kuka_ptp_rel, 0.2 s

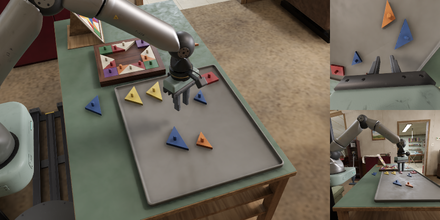R joints -9 43 -13 86 11 52 56, 631 5 90, 0 0 -100, -90 -44 0, 28. Torso joints 484. Base. Camera 395 -687 800, 18 68 -71, 95 -29 -5

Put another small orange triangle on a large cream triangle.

PTP_REL {A1 2.61, A2 1.87, A3 -1.62, A4 -3.18, A5 1.60, A6 2.02, A7 2.82}
